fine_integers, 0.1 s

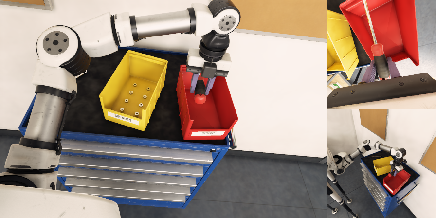R 634 -359 162, -12 1 -99, -4 -100 -1, 33. Camera 178 -222 653, 60 -5 -80, 5 -99 10
63360,-35910,16188,-31277,588,1906,3255

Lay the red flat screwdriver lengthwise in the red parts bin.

61474,-39300,16179,-31407,-1449,1834,17
